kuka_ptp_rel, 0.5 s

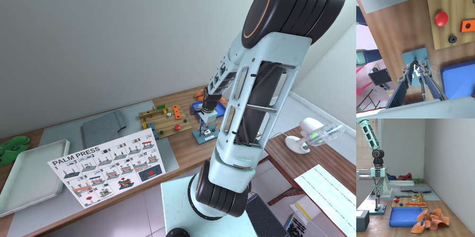R joints 32 26 14 129 -14 26 -107, 377 -121 111, 0 0 -100, 98 19 0, 20. Torso joints 406. Base. Camera -6 119 736, 62 -13 -78, -21 -98 0

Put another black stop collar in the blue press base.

PTP_REL {A1 -0.94, A2 1.90, A3 -0.98, A4 0.07, A5 -1.00, A6 -1.96, A7 0.97}
GRIP(0.0)
